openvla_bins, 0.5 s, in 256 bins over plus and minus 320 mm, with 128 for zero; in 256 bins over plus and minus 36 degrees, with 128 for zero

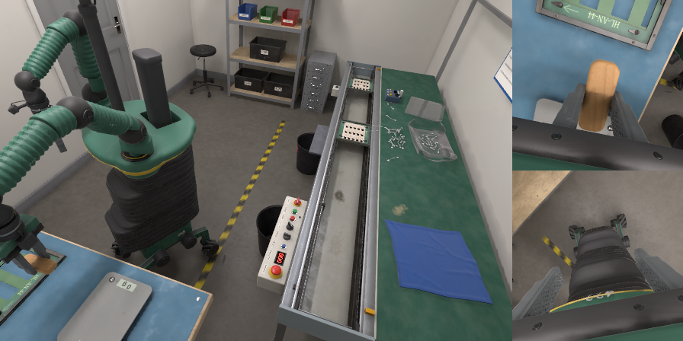R -808 -114 1169, -4 75 66, -67 -51 54, 100. L -600 254 785, -4 75 66, 25 -64 73, 35. Base. Camera 1011, 4 -75 -66

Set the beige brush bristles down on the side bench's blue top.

128 128 128 128 128 128 231 129 152 149 127 128 128 51 128 128 128
